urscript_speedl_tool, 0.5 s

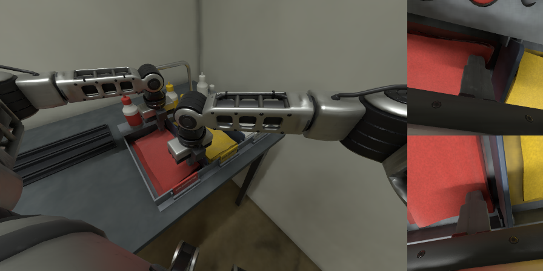R -43 361 257, -10 99 12, 79 0 61, 0. L -171 361 421, -10 99 12, 79 0 61, 0. Base. Head 20 44. Camera 1220, 0 69 72, 100 0 0

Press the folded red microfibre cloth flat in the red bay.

speedl(in_tool([-0.004, 0.022, 0.013, 0.00, 0.00, 0.00]), a=5) # right
rq_move(255) # right
speedl(in_tool([-0.005, 0.019, 0.013, 0.00, 0.00, 0.00]), a=5) # left
rq_move(254) # left
set_base([0.000, 0.000, 0.000])
set_head([0.00, 0.00])
